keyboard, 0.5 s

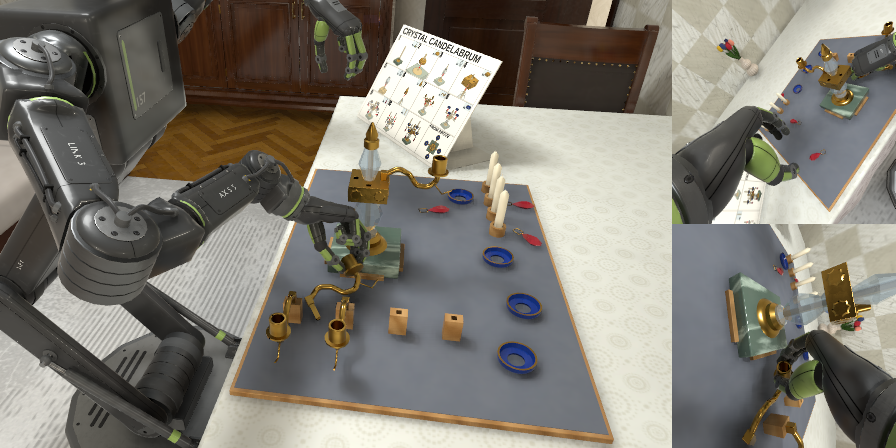R 25 551 728, 35 87 -35, 81 -9 57, 16, tips 16 36 123, 23 65 124, 6 68 124, -10 43 56, -22 42 51. L 6 318 1069, 0 100 0, -84 0 54, 47, tips 15 -16 124, 24 -77 126, 6 -78 125, -10 -40 66, -21 -39 60. Base. Camera 616, 1 54 84, 100 -1 0

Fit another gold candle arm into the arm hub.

R> r30 s1 x16 thumb 1 10 -6 index 0 -6 -2 middle -1 -4 -1
